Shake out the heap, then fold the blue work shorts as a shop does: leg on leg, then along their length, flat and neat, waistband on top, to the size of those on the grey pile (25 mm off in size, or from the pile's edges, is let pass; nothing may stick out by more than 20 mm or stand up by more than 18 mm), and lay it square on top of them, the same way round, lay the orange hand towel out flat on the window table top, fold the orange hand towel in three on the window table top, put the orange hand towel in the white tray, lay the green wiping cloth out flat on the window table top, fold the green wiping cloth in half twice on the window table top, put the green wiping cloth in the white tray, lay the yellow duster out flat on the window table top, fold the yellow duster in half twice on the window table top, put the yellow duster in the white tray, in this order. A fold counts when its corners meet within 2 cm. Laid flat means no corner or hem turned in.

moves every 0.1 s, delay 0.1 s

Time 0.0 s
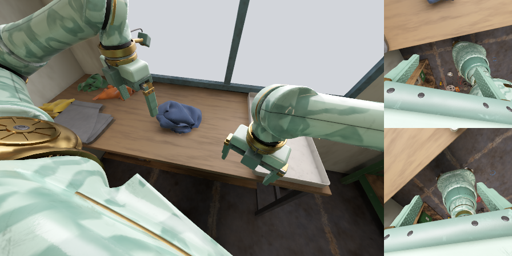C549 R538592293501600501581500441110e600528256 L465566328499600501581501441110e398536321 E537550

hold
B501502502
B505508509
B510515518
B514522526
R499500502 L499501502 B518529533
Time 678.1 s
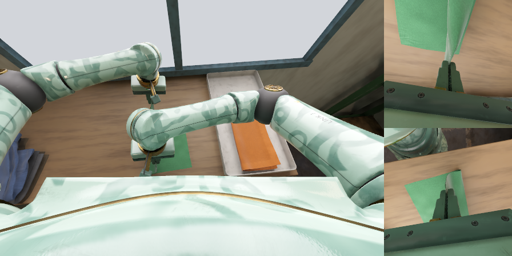C563 R472621280485598489403483484003e550572303 L459621341483598506403484484002e408559301 E500564

L498500500
R499500500
hold
hold
hold
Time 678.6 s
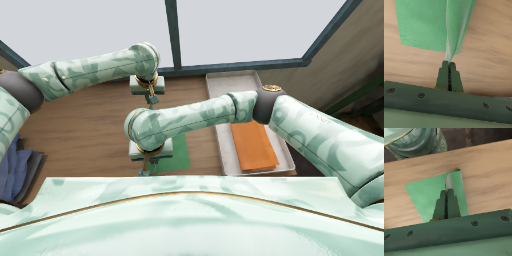C563 R471621280485598489403483484003e549572303 L459621341483598506403484484002e407559300 E500564

hold
R503502500500500502500 L502502500500500502500
R506505500500500503500 L504505501499500503500
R509509502500500505500 L508509501499500505500
R510511503500500507500 L511512501499500507500
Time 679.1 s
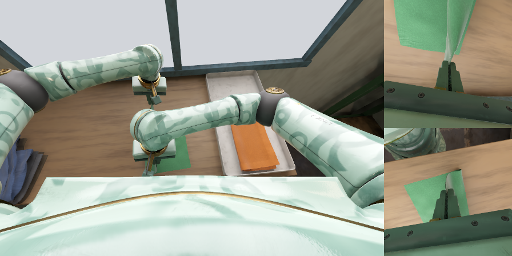C563 R472622280482598489403480484003e552573302 L460622341480598505403481484002e409559301 E500564

R511512503500500509500 L512513501498500508500
R511513502500500509500 L511512501498500508500
R511513501500500508500 L510511501499499507500
R511512501500500507500 L510511502499500507500
R510511501500500506500 L510512502499500506500
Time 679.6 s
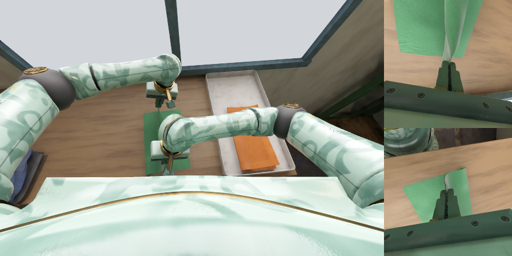C563 R478629281468594488407466484003e566582297 L465629342466594501407467485002e422561305 E500564

R509511500500500505500 L510511502499500505500
R508511500501501505500 L509511500499500505500
R509511501501501506500 L509511499499500505500
R509511502501501506500 L509511500499500505500
R509511501500501506500 L509511501499500505500
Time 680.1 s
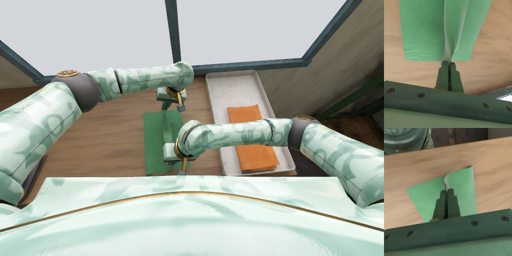C563 R483635282458590489411457484003e577587291 L470636342457590498411457485002e435565307 E500564

R509511501500500505500 L509511502499500505500
R509511500501500505500 L508510502499500504500
R508510500501501505500 L507509501499500504500
R506509501500501504500 L506508500500500504500
R505508502499500503500 L505508500500500503500
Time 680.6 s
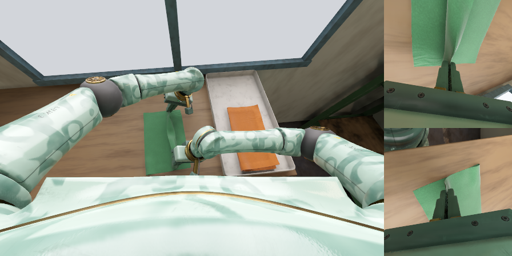C563 R488641283450586490415449485003e587590284 L474641343449586496415449486002e448568305 E500564

R505508501499500503500 L505508501499500503500
R505508501500500503500 L505508501499500503500
R505508501500500504500 L506508501499500503500
R504506501 L504507501500500502500
R502504501500500502500 L503504500500500502500
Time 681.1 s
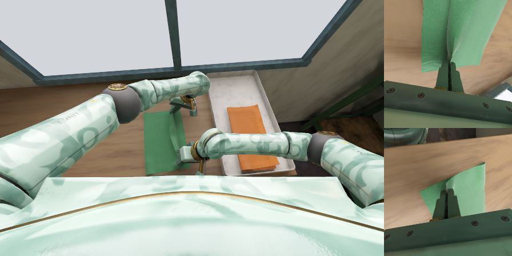C563 R490646284445583489418444485003e591590281 L477646344445583494418444487002e460570302 E500564

R500502500 L501502500
R500501500
hold
hold
hold
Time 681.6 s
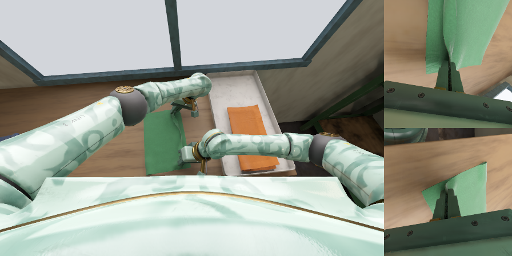C563 R490646284444582489419443485003e592591280 L478647344444582494419443487003e464571301 E500564

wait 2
R500499499500500500514 L501499500500500500515
R501498499500500499509 L501499500501500499509
R501498500 L501498500
R501498500500500498507 L500498499501500498506
R502498500500500498500e499501499 L502497499501500498500
R503497500500500498500 L503497500501501498500
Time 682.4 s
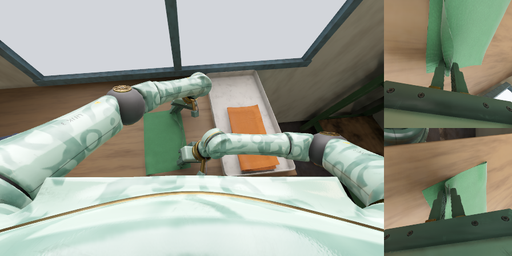C563 R491646284446583490418445485019e592590281 L478646344445583495418445486018e461571301 E500564

R507498501501500496500 L507498501501501497503
R511499502501500495504 L511499502502500495504
R514500502501500494500 L515499502502500494500
R516500502501500493500 L516499502501500494500
R515499501501500493500 L516499502501500493500
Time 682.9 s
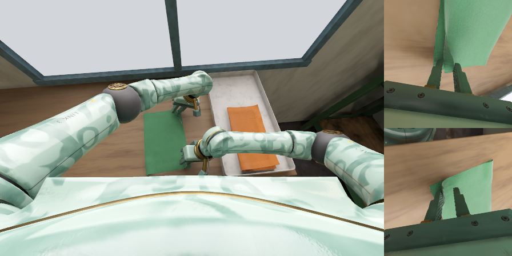C563 R495645285452587491414451485023e594589281 L483646345451587498414451486022e460570302 E500564

R514497501501500493507 L514497503502501493507
R510491501501500491500 L509491502502501491500
R505483501502500490507 L505485501502500489507
R500478500502500489500 L500479500502500488500
R498476500501500488503 L498476499502500489504
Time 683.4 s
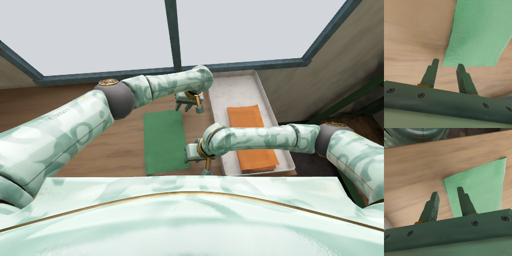C563 R502641286465593493408465484037e593585286 L489642346465594501407466485036e454568304 E500564

R497479500501500490500 L498479499501500491500
R497485500501500492500 L498485499501500493500
R498492499 L499492499
R499497499 L500497499
hold
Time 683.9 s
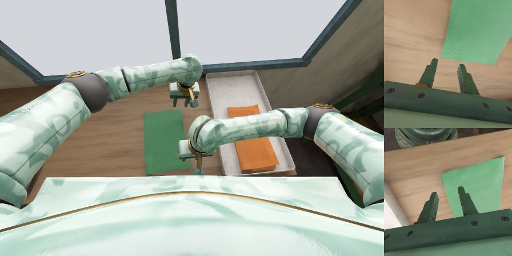C563 R501632286480598495404479484040e584580296 L488633346479598504403480484040e440565307 E500564

hold
R499500503500503499500 L495500498500496499500
R499500507500507498504 L490500497500492498500
R498500511499511497500 L485500495501488496500
R498500514499515496500 L481500494501484496504
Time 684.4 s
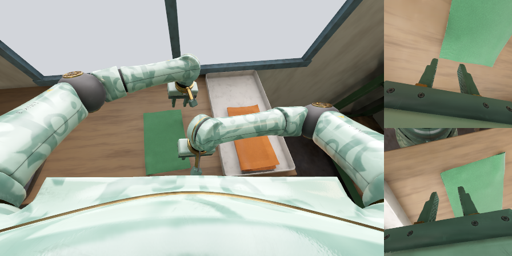C563 R501632287481598496403481488043e583579296 L486633345480598503404481479040e438565306 E500564

R497500516499517496500 L477500494501483496500
R497500517499517496500 L476500494501483496500
R497500518499517495500e489498505 L477499494501482495500e470496495
R497499517499517495500 L478498494501482495500
R497499517499517496500 L478499495501483496500
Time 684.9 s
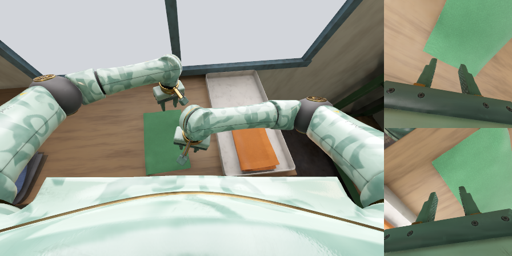C563 R499633296488599498402489518044e578577299 L475633342488599501414490450044e422565304 E500564

R497500517500517496500 L479500495501483496500
R497500517499517496500 L478501495501482496500
R497500516499517496504 L477500494501482495500
R497500517499517496500 L478501495500483495500
R496501517499517496497 L480502496500483496500
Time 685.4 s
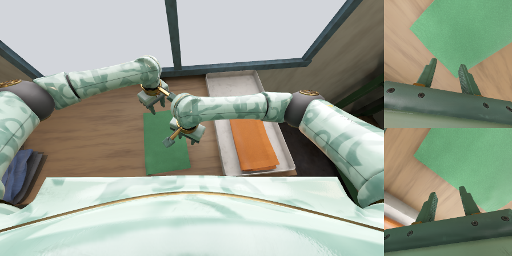C563 R498632305495600499412497548048e572574302 L463633339496600501435498424044e408564298 E500564

R493502521500517497500 L484503498501483498500
R490504526500518499500 L488504500501482499500
R489506529500518500500 L491506501500482499500
R490507530500518501500 L492507501500483499500
R490508532500518501500 L492507501500483500500
